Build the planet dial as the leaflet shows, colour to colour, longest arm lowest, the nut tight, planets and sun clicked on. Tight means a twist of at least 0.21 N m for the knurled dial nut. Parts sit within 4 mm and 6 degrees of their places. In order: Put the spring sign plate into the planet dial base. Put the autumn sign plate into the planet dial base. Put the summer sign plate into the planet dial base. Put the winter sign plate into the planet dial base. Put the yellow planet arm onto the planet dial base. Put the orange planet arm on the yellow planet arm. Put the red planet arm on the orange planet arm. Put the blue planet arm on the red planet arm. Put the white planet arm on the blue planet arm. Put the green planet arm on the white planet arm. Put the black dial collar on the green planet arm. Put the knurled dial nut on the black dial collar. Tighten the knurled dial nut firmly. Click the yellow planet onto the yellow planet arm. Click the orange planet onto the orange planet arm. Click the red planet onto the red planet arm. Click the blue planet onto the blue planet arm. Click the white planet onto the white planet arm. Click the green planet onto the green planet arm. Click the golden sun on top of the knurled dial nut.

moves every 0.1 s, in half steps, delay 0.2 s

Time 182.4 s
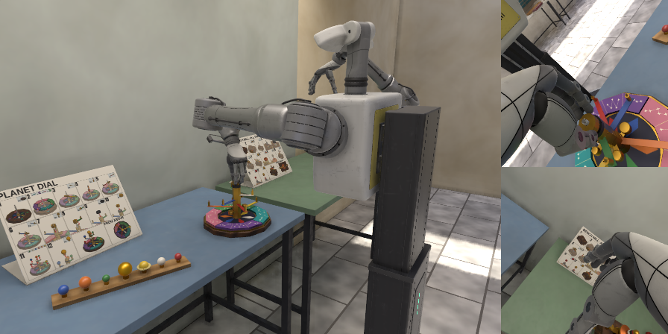C516 R580527664500600499420500560104t509490633i525612635m507613635r489613631e662536632 L480610590501600498459502591026t515471633i526429635m506429634r489454560e462536534

Lt499506501m500495501r500502506
Lr500503507
Lt500502501r500502507
Lr500501505
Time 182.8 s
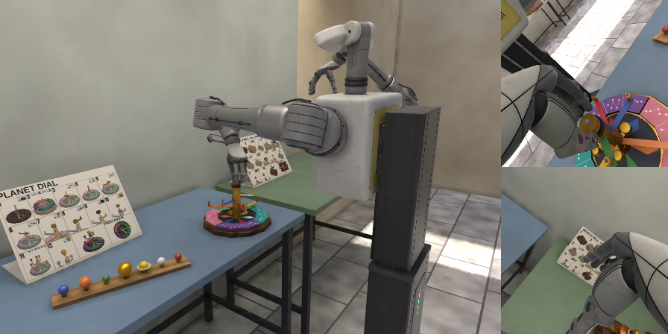C516 R580527664500600499420500560104t509490633i525612635m507613635r489613631e662536632 L480610589501600498459502591037t514476634i526423635m506423635r489456565e462536534

Lm501499500r500500504
hold
hold
hold
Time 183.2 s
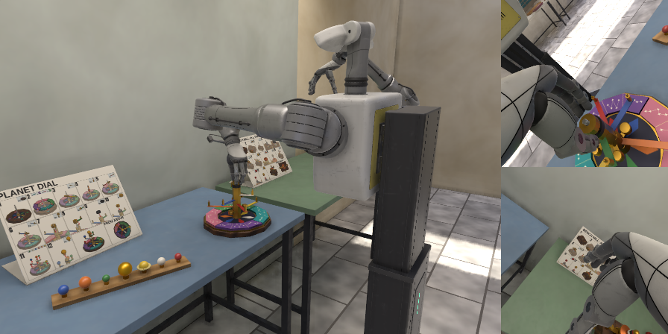C516 R580527664500600499420500560104t509490633i525612635m507613635r489613631e662536632 L480610590501600498459502591038t514476634i526423635m507422635r489457571e462536534

Re500498500 Le497530497
Le496554495
Le498558494
L502500496502484499500e495550491
L502500496500442500500
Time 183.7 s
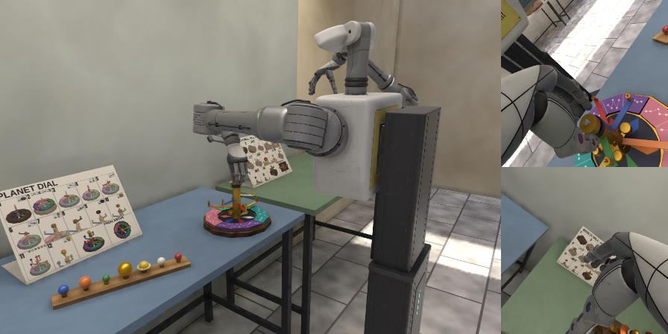C516 R580527664500600499420500560104t509490633i525612635m507613635r489613631e662536632 L480610590501600498459502591038t514476634i526423635m507422635r489457571e461544532

L502500496500408500500
L499500496500394500500
L499498496502390499500e442510421
L500496497502390499500
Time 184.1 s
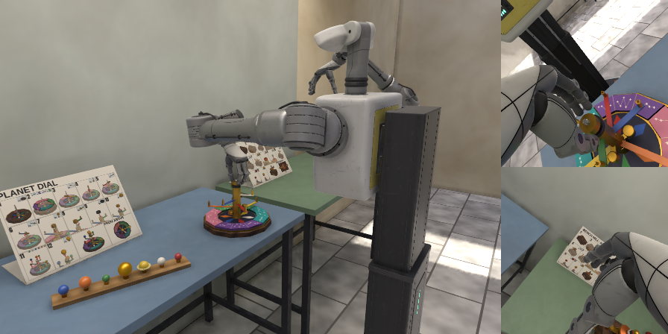C516 R580527664500600499420500560104t509490633i525612635m507613635r489613631e662536632 L481610590501600499422502562038t514476634i526423635m507422635r489457571e453550522

L502498496503392497500e444500401
L502498496503392497500
L499498496504392499500
L500498497504398499500
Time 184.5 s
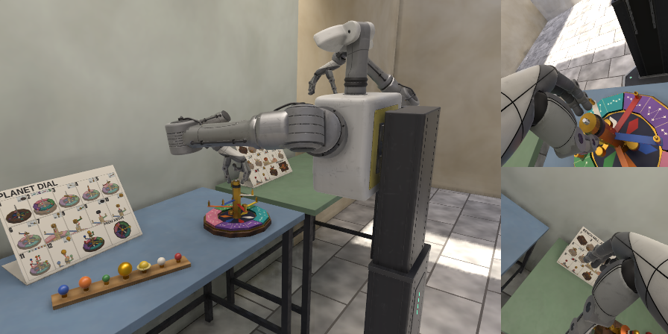C516 R580527664500600499420500560104t509490633i525612635m507613635r489613631e662537632 L481610591501600500401501486038t514476634i526423635m507422635r489457571e441549502

L502498496504404499500
L506498495503408497500e486514446
L509498495503412497500e500584456
L506500498503406500500e511610473
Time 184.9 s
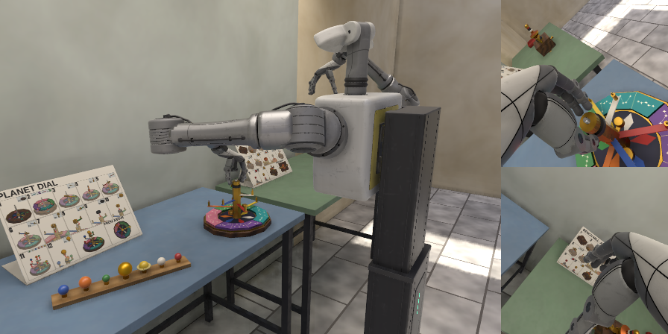C516 R580527664500600499420500560104t509490633i525612635m507613635r489613631e662537632 L480610591500600501437500423038t514476634i526423635m507422635r489457571e436547488

L502500499504398502500
L502498499504392502500
L503498497503392503500t500499500i500499501m500501500
L503498500503392503500t501495500i500503501m500504500
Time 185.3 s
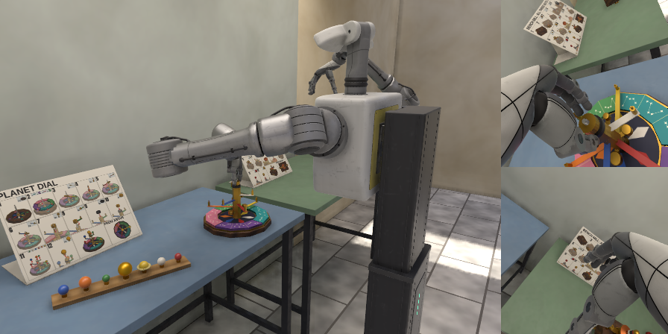C516 R580527664500600499420500560104t509490633i525612635m507613635r489613631e662536632 L479610591500600501513501401038t514476634i526423635m507422635r489457571e440567486

L503500500500392503500t501492500i500506500m500507500
L503500497500418503500t501495500i500507500m500507500e546530577
L503498497498462504500t500500499i500507500m500505500
L500500497498518504500t500502500i500506500m500505500
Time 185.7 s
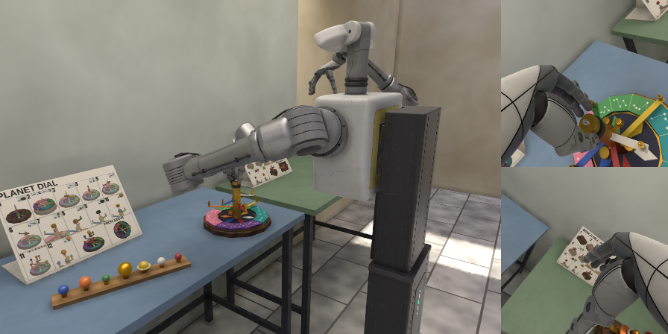C516 R580527664500600499420500560104t509490633i525612635m507613635r489613631e662536632 L479610591500600502573501431029t515471634i526426636m507427635r489457571e449578501

L502500496500572503500t500495499i499502499m499502499
L501498494500602500500t501488498i499503498m499504498r500499498e452454423
L501498494500608500500t502482496i499505498m499506497r500500497
L500496497502610499500t501483495i499507498m500507497r500500497
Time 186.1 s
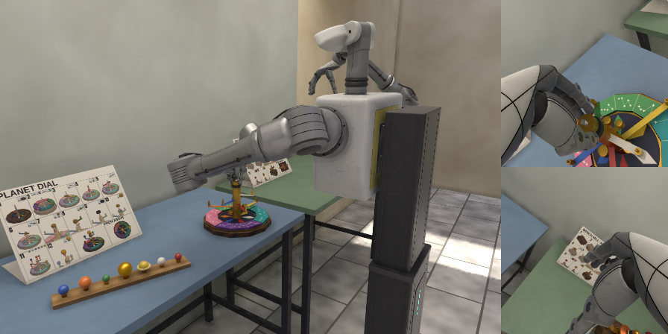C516 R579527664500600499420500560104t509490633i525612635m507613635r489613631e662536632 L479611591498600501545502411023t515470634i525431635m506431635r489457571e443572493

L500496497500610497500t501484495i499509497m500508497r500500497
L500498497500606497500t501484495r500500497
L500496497502600496500t501484496r500500497e486400517
L497496497503596497500t500484496i499508498m500507498r500499497
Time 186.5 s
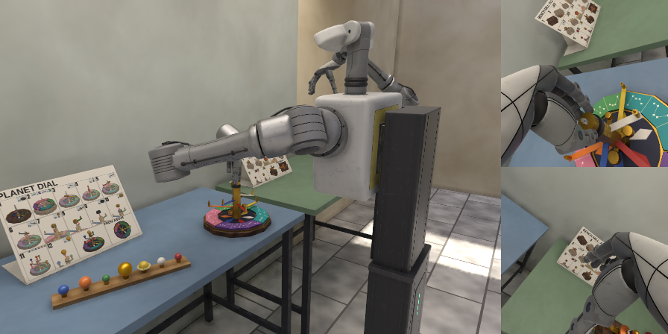C516 R580527664500600499420500560104t509490633i525612635m507613635r489613631e662537632 L480611591499600501468500405021t515469634i526431635m506432634r489456567e437557485

L499496498502594499500t500484496r500499497
L500496497500596497500t500484496r500499497
L500496497500602497500t500484495r500499497
L502496499499606498500t500485495
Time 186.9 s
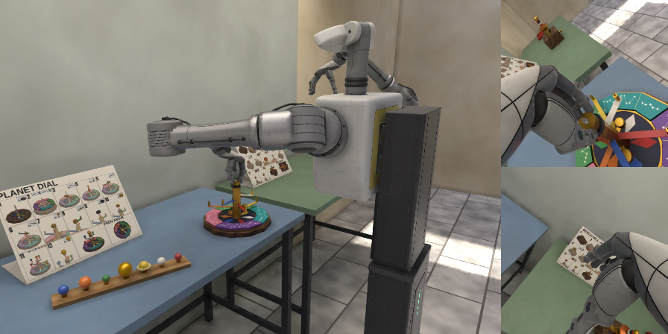C516 R580527664500600500420500560104t509490633i525612635m507613635r489613631e662537632 L480611591501600502414502449021t515468634i526431635m506431635r489455563e438548494

L502496499498610501500t500485496r500499498
L503496497498610501500t500485496i498510497r500499499e559484612
L503496497498610501500t499485496
L502496499498610501500t499484495e569476599
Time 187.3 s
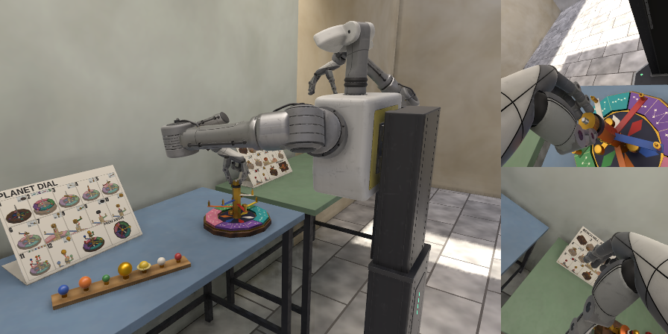C516 R580527664500600499420500560104t509490633i525612635m507613635r489613631e662537632 L480611590502600501401502515021t516468634i526431635m506431635r489454561e447550514

L500496497498610501500t499484495e570446593
L500496497498602501500t499488497i499507498m500505498e565424578
L500496497498564501500t500496499i500502499m500502499e546442553
L500496497500524503500t500501500i500499500m500499500
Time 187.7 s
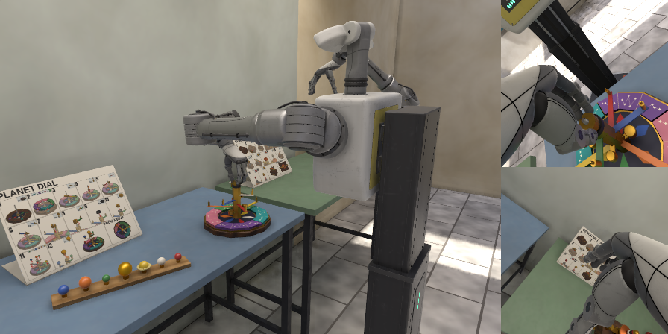C516 R580527664500600499420500560104t509490633i525612635m507613635r489613631e662536632 L480611590503600499442502581021t515469634i526431635m506432635r489454560e460540531

hold
L499496496t500501500i500499500m500499500
Lt500501500m500499500
Lt500503500i500497500m500497500
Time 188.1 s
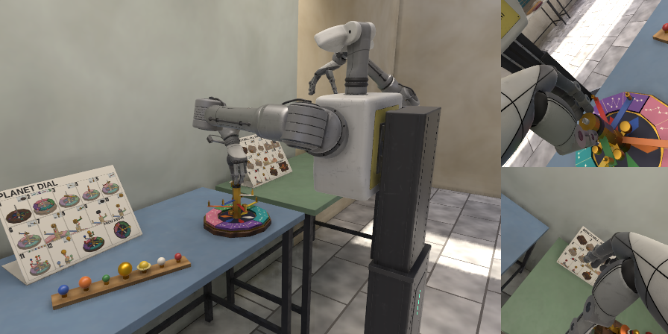C516 R579527664500600499420500560104t509490633i525612635m507613635r489613631e662536632 L480610590502600499459502591025t515471634i526429635m506430635r489454560e462536534

Lt499506500i500494500m500492500r500501503
Lt499505500r500502506
Lm500496500r500503507
Lr500502507
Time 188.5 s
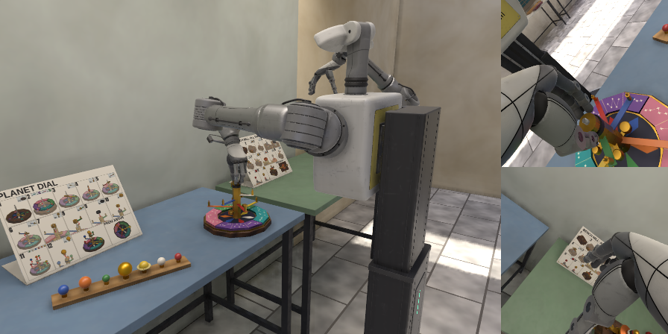C516 R580527664500600499420500560104t509490633i525612635m507613635r489613631e662536632 L480610590501600499459502591036t514475634i526424635m506423635r489455563e462536534

Lr500501505
hold
Li500499500r500500502
hold
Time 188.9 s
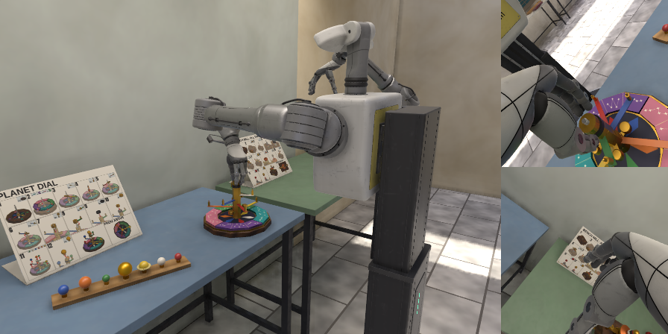C516 R580527664500600499420500560104t509490633i525612635m507613635r489613631e662536632 L480610590501600499459502591037t514476634i526423635m506422635r489457570e462536534

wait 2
Le503530500
Le496552495
Le495570491
L499500496500480500500e494556489
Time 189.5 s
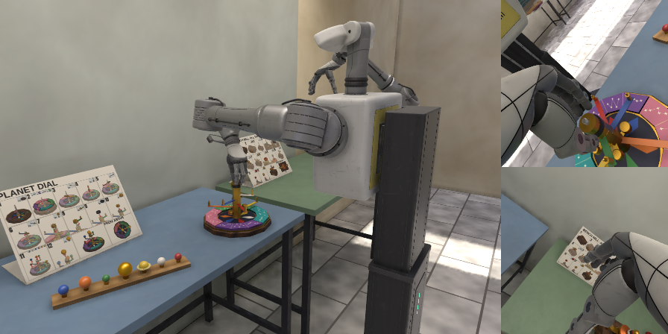C516 R580528664500600499420500560104t509490633i525612635m507613635r489613631e662537632 L481610590502600499459502591038t514476634i526422635m506422635r489457571e461540533

L500498497500438500500
L501500494500406500500
L499498496500394500500
L499498496502390499500e442508421
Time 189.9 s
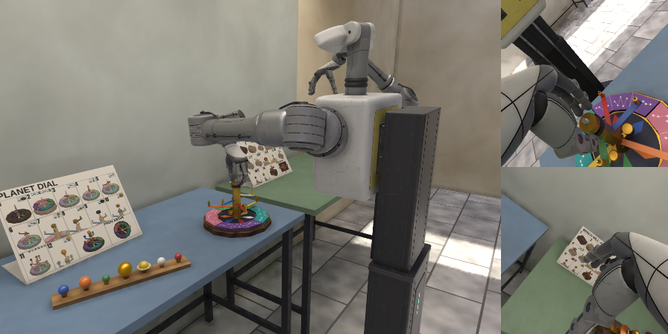C516 R580527664500600499420500560104t509490633i525612635m507613635r489613631e662536632 L481610590501600499427502568038t514476634i526422635m506422635r489457571e456549526

L501498494502390499500
L501496494503392497500
L502496496503392497500e451494400
L502498496503394497500
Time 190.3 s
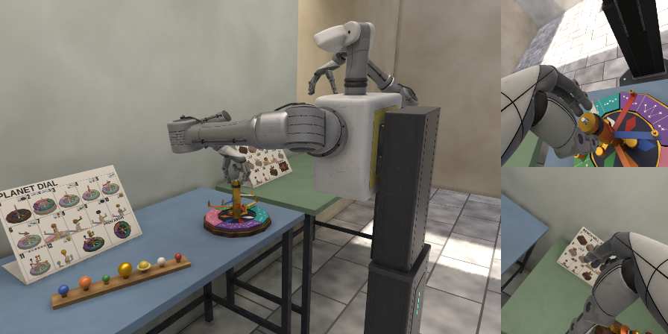C516 R580527664500600499420500560104t509490633i525612635m507613635r489613631e662537632 L480611591501600500401501484038t514476634i526422635m506422635r489457571e443550507

L502498496504400499500
L502498496504408499500
L505498496504412499500e487514451
L507498496504414499500e498578457
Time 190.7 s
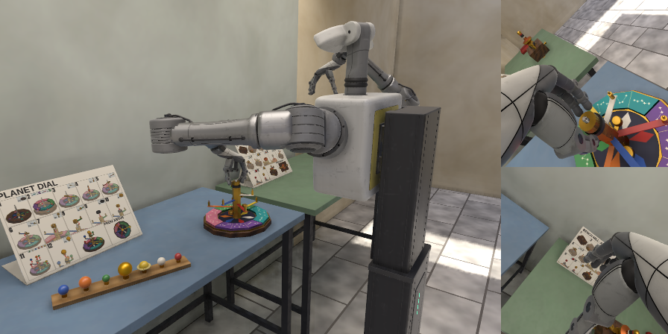C516 R580527664500600499420500560104t509490633i525612635m507613635r489613631e662537632 L479610591500600500436500423038t514476634i526422635m506422635r489457571e436544491

L507500496504410499500e510608471
L503500497503400500500e520602496
L502498499504394502500
L503498500503392503500
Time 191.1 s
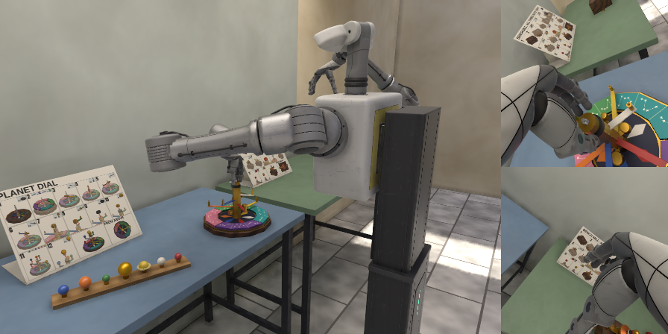C516 R580527664500600499420500560104t509490633i525612635m507613635r489613631e662536632 L479611591500600501502501400038t514476634i526422635m506422635r489457571e438562485

L504498499503390503500t501496500i499503500m500504500
L504498499501392504500t501493500i500506500m500507500e550544591
L502498499500416503500t502490500i500509500
L502498499500458503500t501496500i500504500m500505500
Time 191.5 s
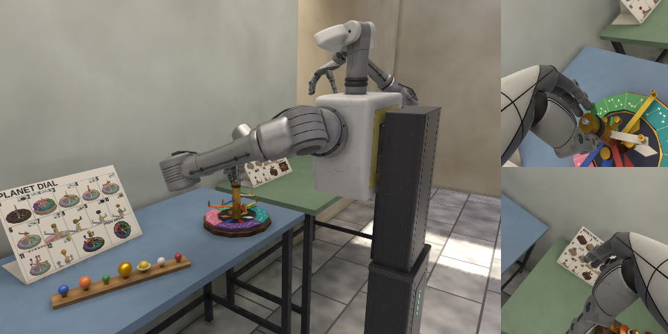C516 R580527664500600499420500560104t509490633i525612635m507613635r489613631e662537632 L479611591499600502572502430029t515472634i526426635m506427636r489457571e446575497

L502498496498512504500t500501500i500504500m500505500
L502498496498566504500t500497499i499500500m500502499
L501498494500598500500t501490498i499504499m500504498r500499498e452454423
L501498494502608499500t502483496i499506499m500506497r500500497
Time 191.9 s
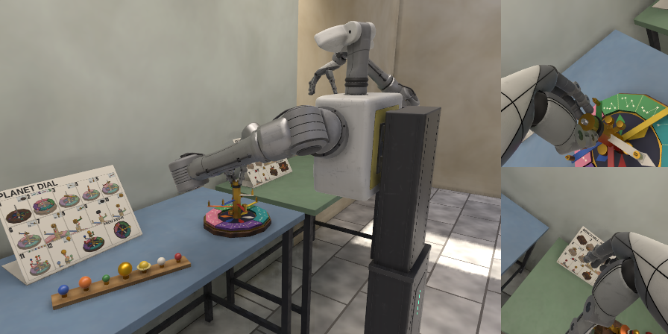C516 R580527664500600499420500560104t509490633i525612635m507613635r489613631e662536632 L479611591497600501564502423025t515471634i526431635m506430636r489457571e446575498

L499498496502610499500t502482495i499507498m500507497r500500497
L499498498500612497500t501483495i499508498m500509497r500500497
L499498498500606497500t501483495r500500497
L499498498502598499500t501483495r500500497e486402514
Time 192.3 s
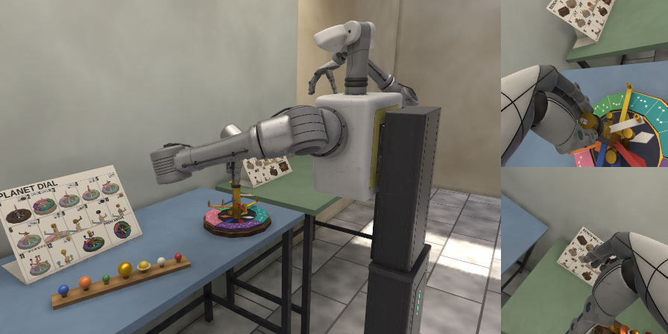C516 R580527663500600500420500560104t509490633i525612635m507613635r489613631e662537632 L480611591499600501488501401022t515469634i525432635m506430635r489457568e438561485

L496498498502592499500t501482495r500500497
L496498498500592497500t501482495r500499497
L497496500500594497500t501483495r500499497
L498496501500600497500t501483495r500499497
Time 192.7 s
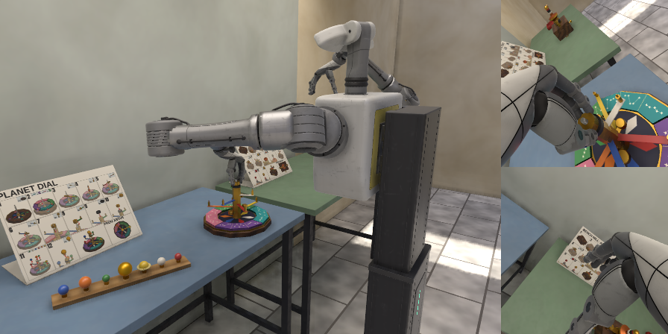C516 R580527664500600499420500560104t509490633i525612635m507613635r489613631e662537632 L480611591500600501427501432021t515469634i525432635m507431635r489456564e437547490

L500496500500606497500t501483495r500499498
L502496499500608500500t501483495r500499498
L503496500498610501500t501484495r500498499e559492612
L503496500498610501500t501484495e566478614
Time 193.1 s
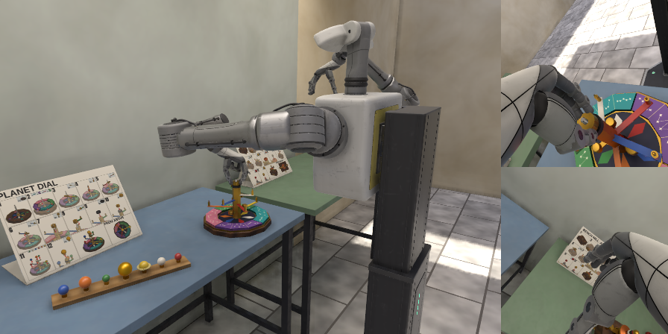C516 R579527664500600499420500560104t509490633i525612635m507613635r489613631e662536632 L480611590502600501401502511021t515468634i525431635m507430635r489455561e444551507

L503496500498610501500t501483495e569476601
L504496499498610501500t501483495e571456595
L504496499498608501500t501486496i499507498m500507497e569430583
L503496497498574501500t500494499i500503499m500503499e550442557
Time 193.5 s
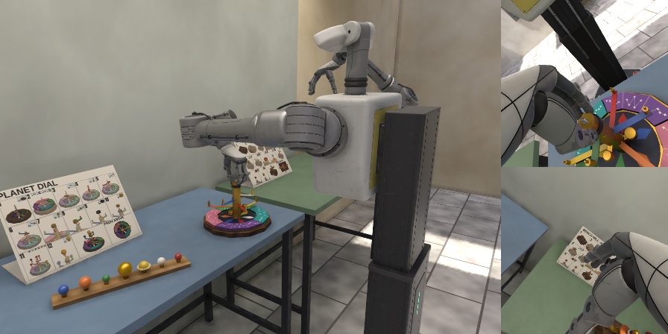C516 R579527664500600499420500560104t509490633i525612635m507613635r489613631e662536632 L480611590503600499439502579022t515468634i525431635m507430635r489453560e456545527

L505496496500530503500t500500499i500499500m500499500
L503496495t500501500
L502496496500502500500i500499500m500499500
Lt500499500i500499500m500499500
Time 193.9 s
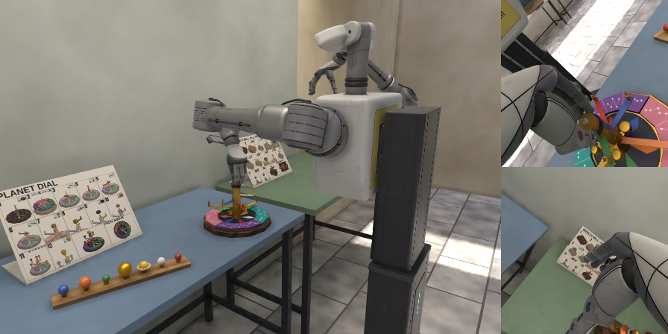C516 R580527664500600499420500560104t509490633i525612635m507613635r489613631e662536632 L480611590502600499458502591025t515471634i526430635m507430635r489453560e462537533

Lt500501500i500497500m500497500
Lt499505500i500494500m500494500r500501502
Lt499507500i500494500m500494500r500502505
Lt499504500i500495500r500501506
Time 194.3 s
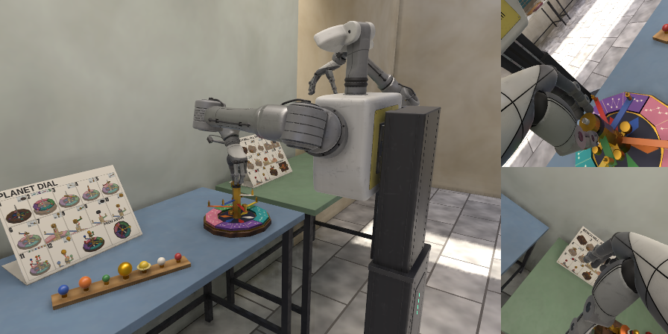C516 R580527664500600499420500560104t509490633i525612635m507613635r489613631e662536632 L481610590502600498459502591030t515473634i526427635m507426635r489453561e462537534

L499498496r500501506
Lr500501505
Lr500502504
Lr500501503
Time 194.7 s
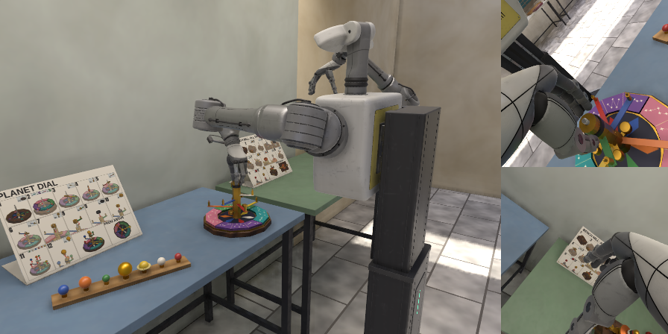C516 R580527664500600499420500560104t509490633i525612635m507613635r489613631e662536632 L480610590502600498459502591038t514477634i526422635m507422635r489456569e462537534

hold
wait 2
Le499528498
Le498552494
Le499562496
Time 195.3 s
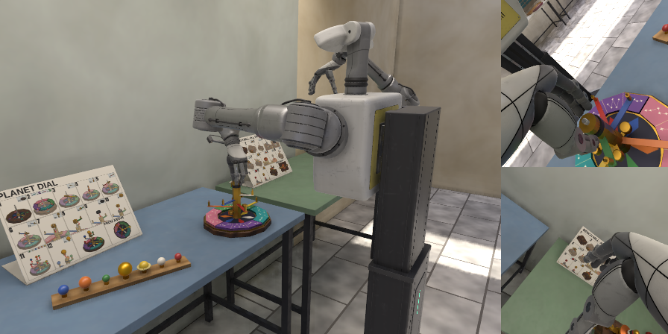C516 R580527664500600499420500560104t509490633i525612635m507613635r489613631e662537632 L480610590502600498459502591038t514477634i526422635m507422635r489456571e462539533

L502498496500486500500e499552493
L503504495500446500500
L500498497501410502500
L498498494500394500500
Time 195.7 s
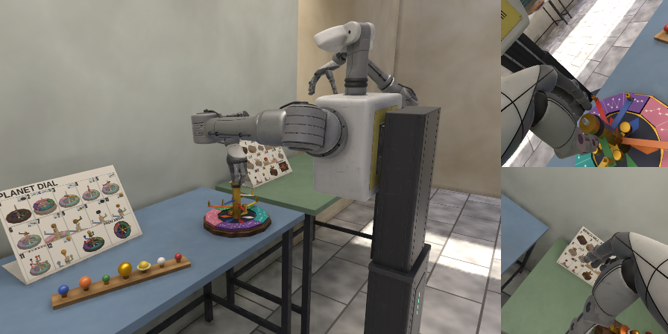C516 R580527664500600499420500560104t509490633i525612635m507613635r489613631e662536632 L481610590502600498451503587038t514477634i526422635m507422635r489456571e459549529

L498498494500392500500e444510424
L499500496502392499500
L502498496503390497500e444506401
L502498496503390497500
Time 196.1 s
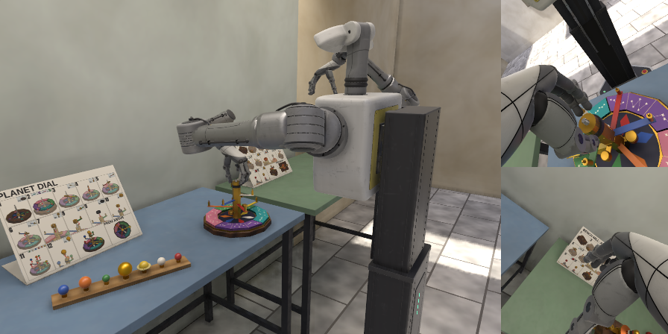C516 R579527664500600499420500560104t509490633i525612635m507613635r489613631e662536632 L480611590501600499404501528038t514477634i526422635m507422635r489456571e447552513

L502498496503394497500
L502500496504398499500e467482416
L502500496504402499500
L505498496503406497500e487520443
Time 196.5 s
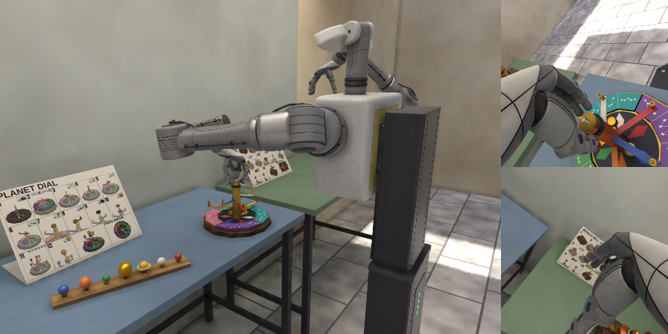C516 R580527664500600499420500560104t509490633i525612635m507613635r489613631e662537632 L480611591500600500413500451038t514477634i526422635m507422635r489456571e438550494

L507498496503408497500e503590453
L505500496504404499500e517614473
L503500497504396502500
L503498500503392503500
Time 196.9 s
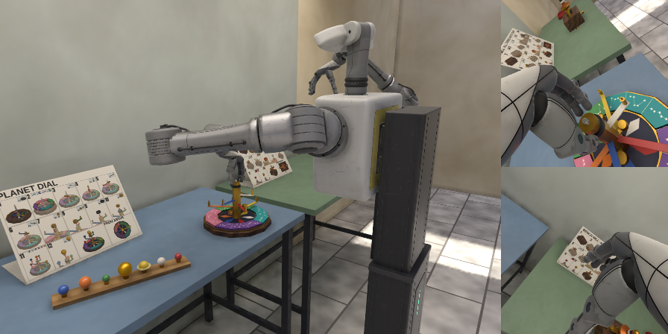C516 R580527664500600499420500560104t509490633i525612635m507613635r489613631e662537632 L480611591501600501465501406038t514477634i526422635m507422635r489456571e438562484

L504498499503392503500t500499500m500501500
L504500499503392503500t501496500i500504500m500504500
L504500499500392503500t501492500i500507500m500508500
L503500497500420503500t502490500i500510500m500505500
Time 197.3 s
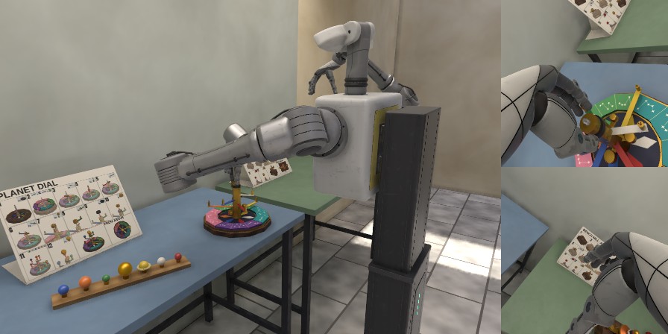C516 R580527664500600499420500560104t509490633i525612635m507613635r489613631e662537632 L479610591500600502542502409038t514476634i526422635m507423635r489456571e445577493

L503498497498464504500t501496500i500505500m500506500
L502498496498518504500t500501500i500505500m500501500e489484493
L502500496498570501500t500494498i499502499m500504498r500500499
L501500494500600500500t501487496i499504498m500506497r500500497
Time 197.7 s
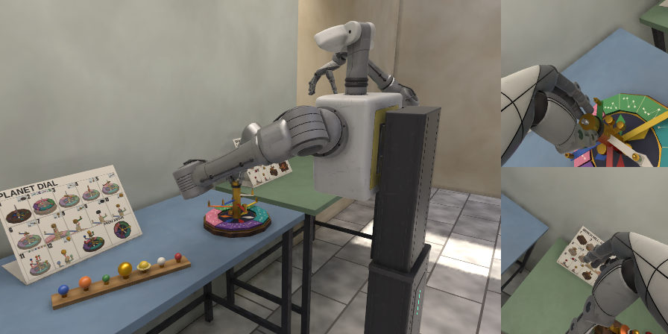C516 R580527664500600499420500560104t509490633i525612635m507613635r489613631e662536632 L479610591498600501574503433024t515470635i526431636m507429636r489456571e450581500

L501498494500610500500t502482495i499505498m500508497e450448422
L499498496502610499500t501484495r500500497
L497498497502610499500t501484495i499506498m500509497r500500497
L499498498500608497500t501485496r500500497
